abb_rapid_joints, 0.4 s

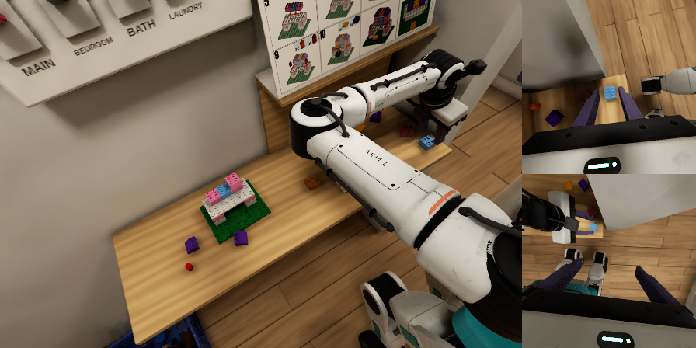R joints 117 52 -79 126 -57 106 -100, 299 -197 282, 0 0 -100, 0 -100 0, 128. L joints 83 13 -94 100 83 -64 0, 393 -103 52, 2 -38 -93, -100 -4 0, 46. Torso joints 288. Base. Camera 81 463 652, 56 -13 -82, -39 -91 -13
T_ROB_R: MoveAbsJ [116.9,52.4,-78.5,125.6,-56.6,105.8,-100.2], vmax, fine, tool0;
T_ROB_R: g_MoveTo 128.0;
T_ROB_L: MoveAbsJ [83.2,13.1,-93.6,99.8,82.8,-63.9,-0.5], vmax, fine, tool0;
T_ROB_L: g_MoveTo 45.5;
Set_torso [288.3];
Set_base [0.0,0.0,0.0];

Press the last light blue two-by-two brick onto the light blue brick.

T_ROB_L: MoveAbsJ [81.3,12.9,-94.9,99.1,80.9,-62.5,-1.1], vmax, fine, tool0;
Set_base [0.1,-0.1,0.0];
